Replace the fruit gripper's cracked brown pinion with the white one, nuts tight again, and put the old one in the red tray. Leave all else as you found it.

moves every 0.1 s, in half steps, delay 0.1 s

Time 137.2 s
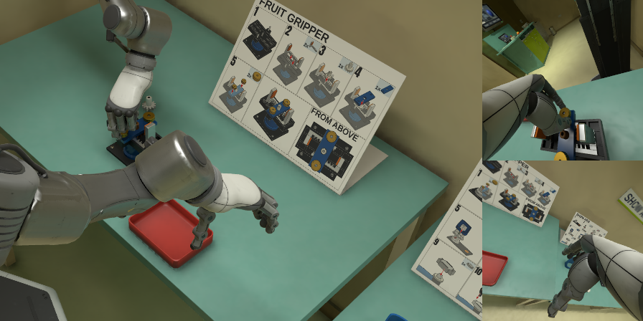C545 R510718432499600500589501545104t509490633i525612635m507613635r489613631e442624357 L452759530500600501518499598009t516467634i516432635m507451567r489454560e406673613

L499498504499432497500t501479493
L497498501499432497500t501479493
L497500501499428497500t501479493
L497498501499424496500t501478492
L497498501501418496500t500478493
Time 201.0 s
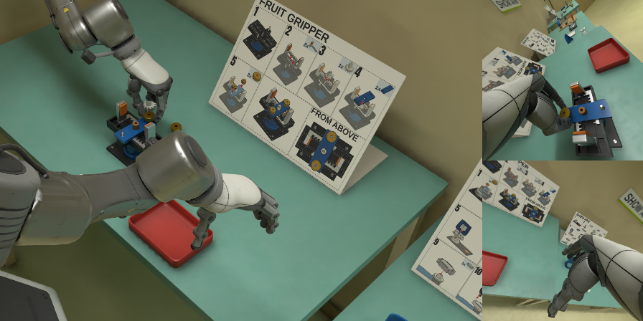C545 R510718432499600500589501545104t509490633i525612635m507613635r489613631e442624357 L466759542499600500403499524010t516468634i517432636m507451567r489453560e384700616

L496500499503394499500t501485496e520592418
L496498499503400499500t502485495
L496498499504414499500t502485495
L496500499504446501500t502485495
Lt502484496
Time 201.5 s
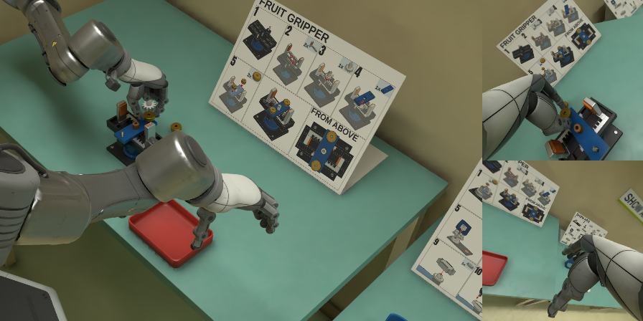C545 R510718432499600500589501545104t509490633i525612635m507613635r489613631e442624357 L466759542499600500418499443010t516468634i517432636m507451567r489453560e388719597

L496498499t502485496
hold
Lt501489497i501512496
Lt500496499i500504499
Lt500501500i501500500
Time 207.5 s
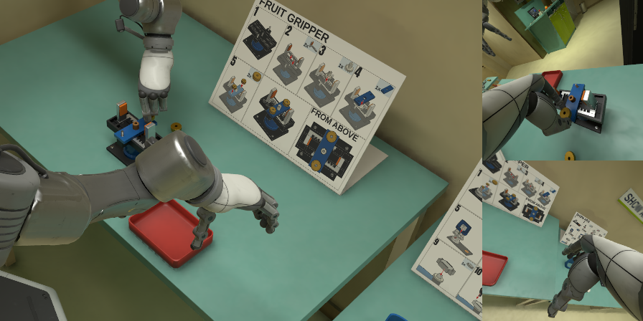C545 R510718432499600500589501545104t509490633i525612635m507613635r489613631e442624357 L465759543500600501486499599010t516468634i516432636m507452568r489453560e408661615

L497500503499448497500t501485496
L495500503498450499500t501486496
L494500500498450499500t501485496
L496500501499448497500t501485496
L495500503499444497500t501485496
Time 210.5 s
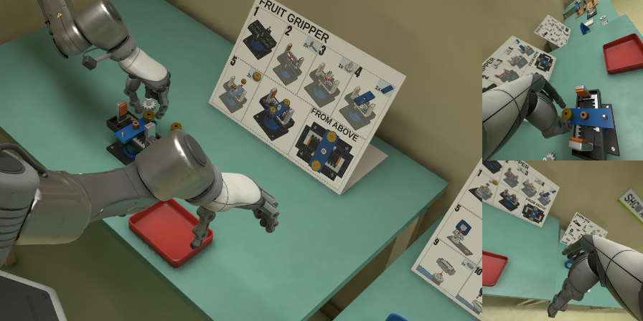C545 R510718433499600500589501545104t509490633i525612635m507613635r489613631e442624357 L465757542500600503408499539017t515472634i517426636m507453572r489455564e387692620

L497494501496588501500m499500507r500501506
L498494499496576501500m499499505r500501504
L499496502496568501500m500500502r500500503
L499496502497560501500m500500502
L503494505500554500500r500500501e575400455
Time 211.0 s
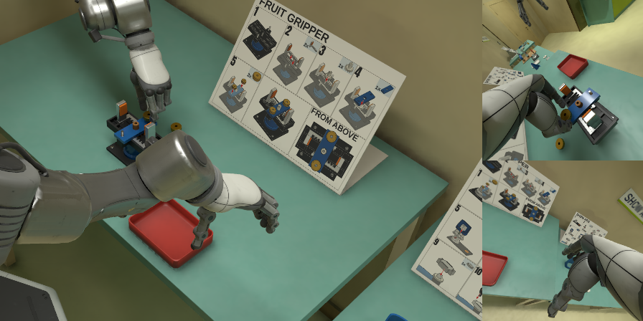C545 R510718433499600500589501545104t509490633i525612635m507613635r489613631e442624357 L465757543501600501454500589016t515472634i517426636m507454579r489456571e403660619

L501494504502552501500
L496496499499556502500
L494498498499562502500
L496496501499570502500
L496496499499586502500e545544452
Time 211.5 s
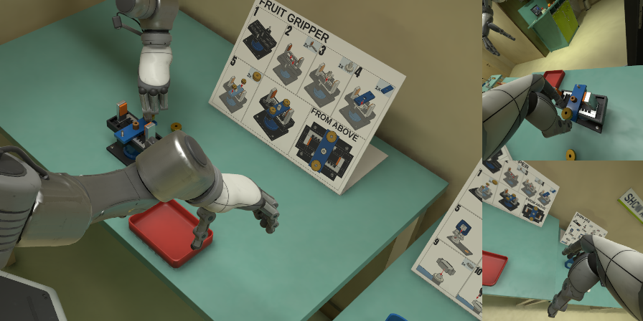C545 R510718433499600500589501545104t509490633i525612635m507613635r489613631e442624357 L465757544502600500507499600017t515472634i517426636m507454580r489457571e409662613

L497496495499602502500
L499496496501610503500e568526419
L499496497501612503500
L496496499502614501500e567506408
L496496499502614501500
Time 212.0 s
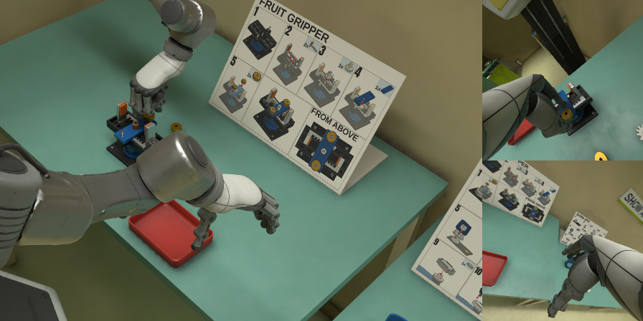C545 R510719432499600500589501545104t509490633i525612635m507613635r489613631e442624357 L466756544501600498587500549017t515472634i517426636m507454580r489457571e424668595

L496496499504614501500e547494420
L496498499504612501500
L496502501503614499500e530488447
L496504501503612499500
L497506501503602499500
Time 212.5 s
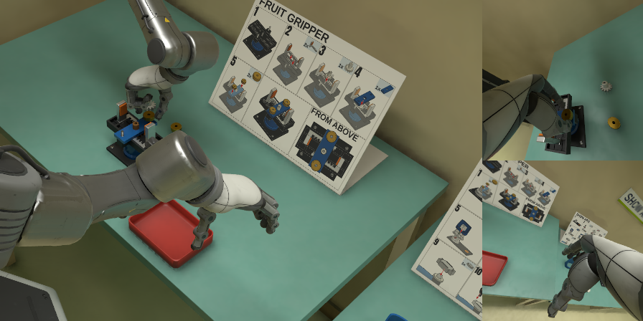C545 R510719432499600500589501545104t509490633i525612635m507613635r489613631e442624357 L466757544500600498587499450017t515472634i517426636m507454580r489457571e432665581

L498508499503584499500e511488478
L496506499502552501500
hold
hold
L497498501501500498500
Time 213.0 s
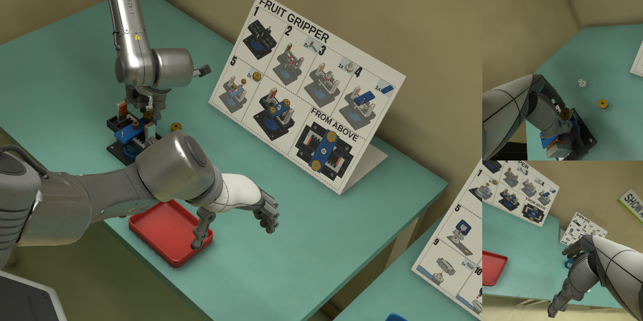C545 R510718432499600500589501545104t509490633i525612635m507613635r489613631e442624357 L467758544499600499560500420017t515472634i517426636m507454580r489457571e434663579

hold
hold
L497498501500498500500t500499500i499503499
Lt501496500i500507499
L498500499500498500500i500506500
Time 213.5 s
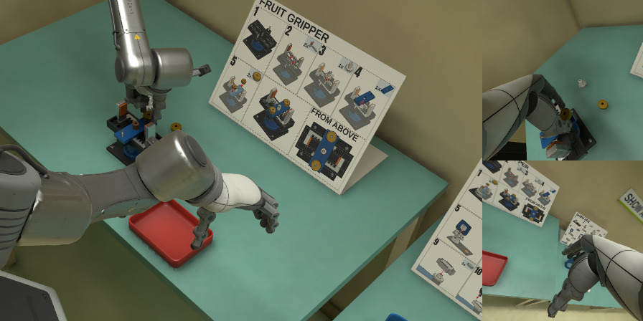C545 R510718432499600500589501545104t509490633i525612635m507613635r489613631e442624357 L467758544499600499561500421014t515471634i516428635m507454580r489457571e434663579

L498500499500498500500t500496500
L497500501500498500500t500498499i500502499
L497498501500492500500t500493498i501508497m500499498r500500498
L498498499501462498500t501487496i502513495m500500496r500500497
L498498499501428498500t501485496i502514496r500500497
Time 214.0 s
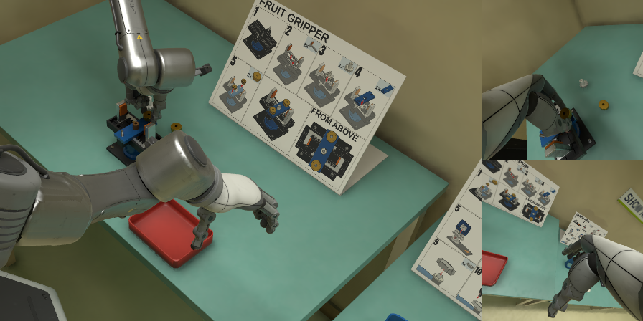C545 R510718432499600500589501545104t509490633i525612635m507613635r489613631e442624357 L467758544499600500570500429010t515468634i517431635m507453578r489457569e434664579

L499498502498406499500t501486496i502514496m500500497r500500497
L499498504498394499500t501487497m500500497r500500497e486520523
L497498503500390500500t501487497m500500497r500500497
L497498501500388500500t501487497m500500497r500500497e475514545
L499500502498388499500t501487496m500500497r500499497
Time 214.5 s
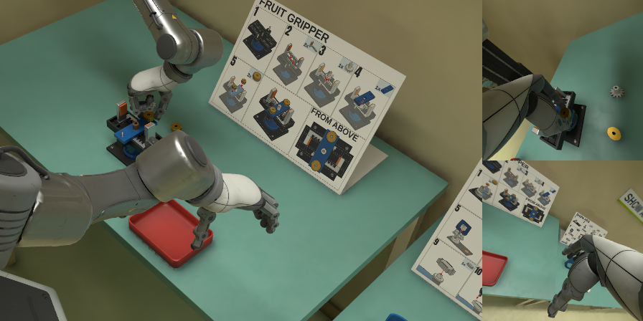C545 R510718432499600500589501545104t509490633i525612635m507613635r489613631e442624357 L466758544500600500599500516010t516468634i517431635m507453573r489457565e429669587

L499498504498388499500t501487496m500500497r500499497e454508571
L497500503498388499500t501487496m500500497e448500576
L497500503496388499500t501487496m500499497r500499498
L497500503496392499500t500487496i502515495e437488576
L497500503498402499500t501487496m500499498r500499499
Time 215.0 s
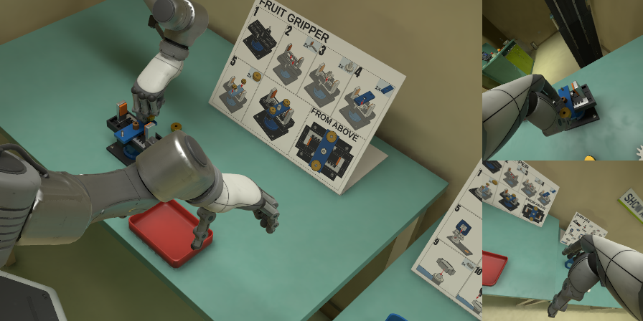C545 R510718433499600500589501545104t509490633i525612635m507613635r489613631e442624357 L465759544500600501538499592010t516467634i517431635m507452568r489455561e415668607

L497498503499416497500t500487497r499498499
L497500503499430497500t500487497i502514496e467468536
L496500505499440497500t500487497
L498500506499446497500t500487497
L497502503499450497500t500488496
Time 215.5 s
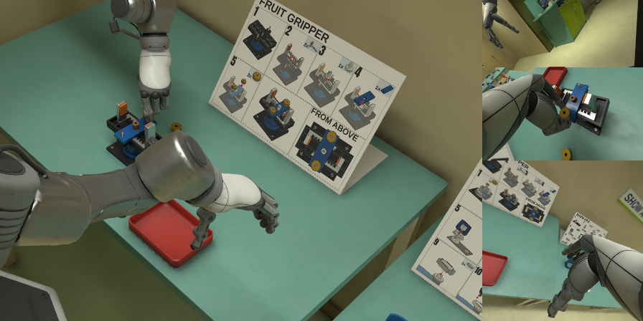C545 R510718432499600500589501545104t509490633i525612635m507613635r489613631e442624357 L465758543500600501475499597010t516467634i516430635m507452567r488453560e408658615

L496500501499450497500t500489496e477506518
L494500500498450499500t500488496i502516495
L496500501498448499500t500488496
L496500501499446497500t500487496
L496500501499444496500t500487497
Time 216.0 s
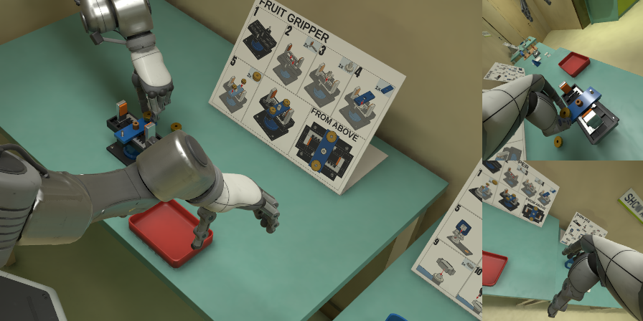C545 R510718433499600500589501545104t509490633i525612635m507613635r489613631e442624357 L465758542499600501434499575010t516468634i516432635m507452567r488453560e395673622

L497500503501438498500t500487497i502514496
L497498501501430498500t500487497
L497500501501420498500t500487496
L497500501501410498500t500487496e484600453
L497500501503398499500t500487496
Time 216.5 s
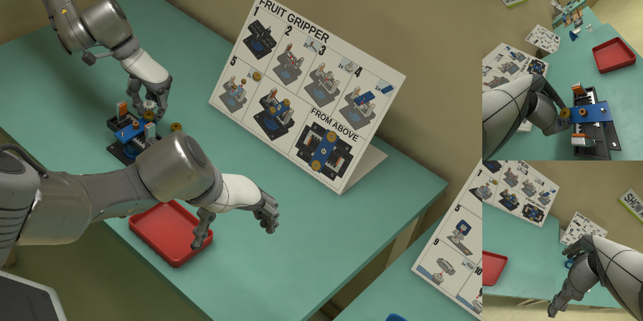C545 R510718432499600500589501545104t509490633i525612635m507613635r489613631e442624357 L466758542499600500401499517010t516468634i516431635m507452567r488453560e384699616

L498500499503392499500t500487496e520594418
L498500499503396499500t500486496
L498500499504412499500t500486496
L496500499504446499500t500485496
Lt500485496
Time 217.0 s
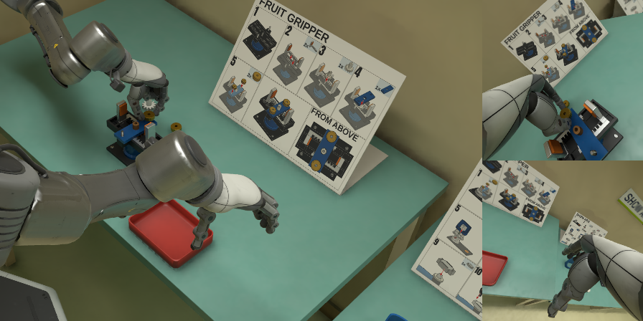C545 R510718432499600500589501545104t509490633i525612635m507613635r489613631e442624357 L466758542499600500419499441011t515469634i517432635m507452567r488453560e389718597

Lt500486496
Lt500486496
Lt500489497i502510497
L498498499t500496499i501503499
Lt500501500i500499500
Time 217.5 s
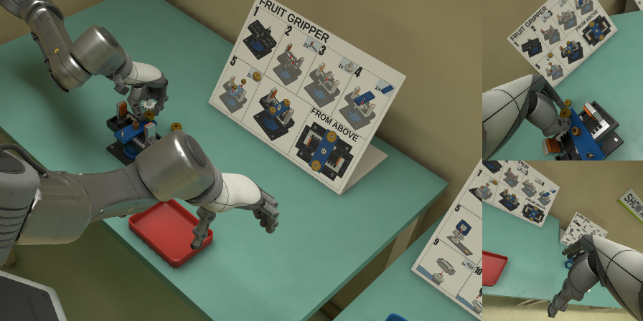C545 R510718432499600500589501545104t509490633i525612635m507613635r489613631e442624357 L466758542499600501420500440011t515469634i517432635m507452567r488453560e390719596

Le505492504
L498498499500508500500t500501500
L497494501500536500500t500501500i500499500
L497488503500568500500t500502500i500498500
L497484503498592499500e474424586
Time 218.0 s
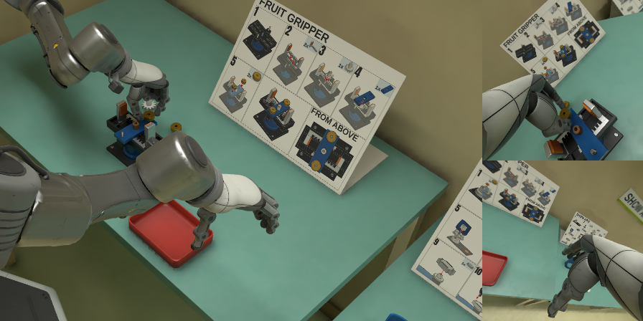C545 R510719432499600500589501545104t509490633i525612635m507613635r489613631e442624357 L466757542499600502407500462015t515471634i517429635m507452567r488453560e388713604

L497488503498604499500e477406589
L497492503498608499500i500499500m500501504r500502504e487398578
L496494501496608501500i500499500m500502507r500501505e505390563
L498494499496600501500i500499500m500501509r500501506
L497494501496590501500i500499500m500500507r501501506
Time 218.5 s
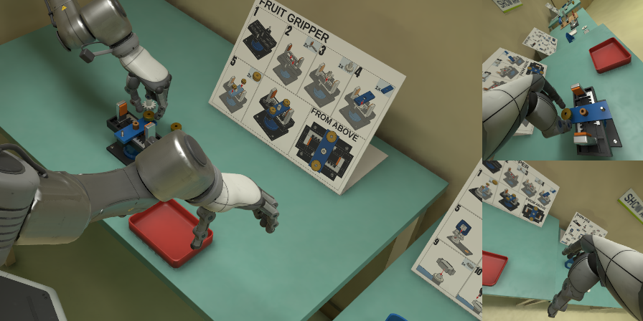C545 R510718433499600500589501545104t509490633i525612635m507613635r489613631e442624357 L465757542500600503416498554016t515472634i517427635m507454574r488454565e388686621

L497496501496578501500m500500505r501501505
L499496504496568501500r501502504
L499496504497560501500m500500502
L500494506500554500500m500499502e577398456
L501494504500552500500
